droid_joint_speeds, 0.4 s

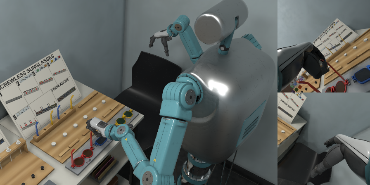R joints 34 10 -12 119 9 -111 16, 485 -201 309, 0 0 -100, 100 0 0, 96, tips 15 -12 123, 21 106 124, 4 106 125. L joints -26 39 -6 123 -30 -39 70, 396 354 145, 50 10 -86, -84 -19 -51, 0, tips 18 -35 106, 19 -54 108, 7 -45 63. Torso joints 426. Base. Camera -411 990 1264, 49 -58 -65, -72 -69 7

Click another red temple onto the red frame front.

[0.00, 0.00, 0.00, 0.00, 0.00, 0.00, 0.00, 0.00, 0.000, 0.000, 0.000, 0.000, 0.000, 0.000, 0.000, 0.000, 0.000, -0.01, -0.02, 0.00, -0.02, -0.01, 0.03, 0.02, 1.00, 0.000, 0.000, 0.000, 0.000, 0.000, 0.000, 0.000, 0.000, 0.000, 0.000, 0.000, 0.000, 0.000]
